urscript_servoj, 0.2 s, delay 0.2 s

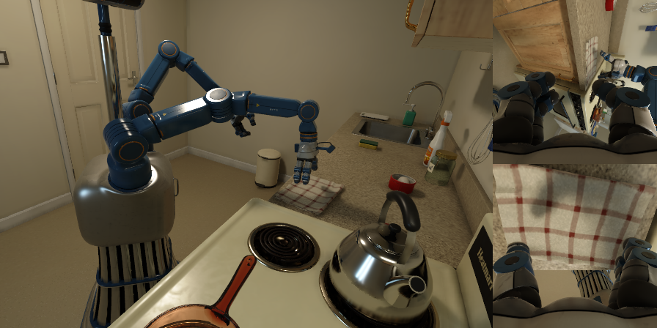R joints -22 75 -93 52 59 81 104, 641 -295 74, 11 -14 -98, -73 -68 2, 115, tips 0 -72 116, 15 71 117, -15 71 117. L joints 34 25 33 116 57 24 63, 523 90 125, 48 -72 -50, 28 -42 86, 45, tips 0 34 116, 15 -34 117, -15 -34 117. Torso joints 142. Camera 157 -1069 471, 28 87 -40, 96 -27 8
servoj([-0.3777, 1.3143, -1.6159, 0.9007, 1.0377, 1.4098, 1.8195]) # right
rq_move(0) # right
set_thumb([0.000, -0.072, 0.116]) # right
set_index([0.015, 0.071, 0.117]) # right
set_middle([-0.015, 0.071, 0.117]) # right
servoj([0.5888, 0.4381, 0.5834, 2.0199, 0.9876, 0.4270, 1.0915]) # left
rq_move(154) # left
set_thumb([0.000, 0.034, 0.116]) # left
set_index([0.015, -0.034, 0.117]) # left
set_middle([-0.015, -0.034, 0.117]) # left
set_torso([0.142])

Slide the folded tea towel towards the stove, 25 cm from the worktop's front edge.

servoj([-0.3953, 1.3780, -1.6168, 0.9829, 1.0933, 1.3451, 1.7827]) # right
set_index([0.015, 0.070, 0.117]) # right
set_middle([-0.015, 0.070, 0.117]) # right
rq_move(155) # left
set_index([0.015, -0.034, 0.118]) # left
set_middle([-0.015, -0.034, 0.118]) # left
